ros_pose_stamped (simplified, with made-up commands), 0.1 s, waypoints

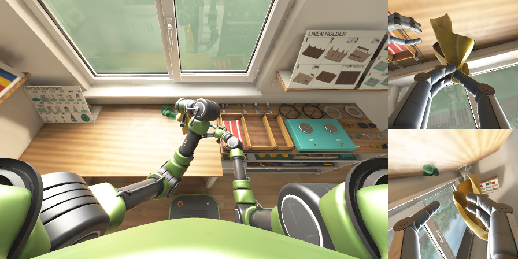R 562 -60 967, 40 90 -17, -84 43 32, 50, tips 0 -34 145, 12 33 147, -12 33 147. L 539 44 1178, 58 9 -81, 20 95 25, 0, tips 0 8 146, 12 -5 146, -12 -7 148. Base. Head 0 58. Camera 102 -1 1690, 53 0 -85, 0 -100 0
right_pose: {position: {x: 0.5618, y: -0.0604, z: 0.9669}, orientation: {x: -0.307, y: 0.702, z: 0.434, w: 0.474}}
right_gripper: {position: 0.0500}
right_thumb: {thumb_x: 0.0000, thumb_y: -0.0341, thumb_z: 0.1453}
right_index: {index_x: 0.0115, index_y: 0.0329, index_z: 0.1468}
right_middle: {middle_x: -0.0115, middle_y: 0.0331, middle_z: 0.1466}
left_pose: {position: {x: 0.5393, y: 0.0437, z: 1.1776}, orientation: {x: 0.134, y: 0.942, z: 0.089, w: 0.294}}
left_gripper: {position: 0.0000}
left_thumb: {thumb_x: 0.0000, thumb_y: 0.0082, thumb_z: 0.1461}
left_index: {index_x: 0.0115, index_y: -0.0046, index_z: 0.1461}
left_middle: {middle_x: -0.0115, middle_y: -0.0072, middle_z: 0.1475}
base: {forward: 0.0000, left: 0.0000, turn_left: 0.000}
head: {pan: -0.001, tilt: 1.013}

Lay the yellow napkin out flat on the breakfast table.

right_pose: {position: {x: 0.5716, y: -0.0375, z: 0.9728}, orientation: {x: -0.311, y: 0.702, z: 0.433, w: 0.473}}
right_gripper: {position: 0.0501}
right_thumb: {thumb_x: 0.0000, thumb_y: -0.0337, thumb_z: 0.1459}
right_index: {index_x: 0.0115, index_y: 0.0333, index_z: 0.1468}
right_middle: {middle_x: -0.0115, middle_y: 0.0334, middle_z: 0.1466}
left_pose: {position: {x: 0.5393, y: 0.0437, z: 1.1776}, orientation: {x: 0.140, y: 0.942, z: 0.088, w: 0.293}}
left_thumb: {thumb_x: 0.0000, thumb_y: -0.0236, thumb_z: 0.1257}
left_index: {index_x: 0.0115, index_y: 0.0178, index_z: 0.1333}
left_middle: {middle_x: -0.0115, middle_y: 0.0192, middle_z: 0.1331}
base: {forward: 0.0001, left: 0.0001, turn_left: 0.000}
head: {pan: 0.002, tilt: 1.013}
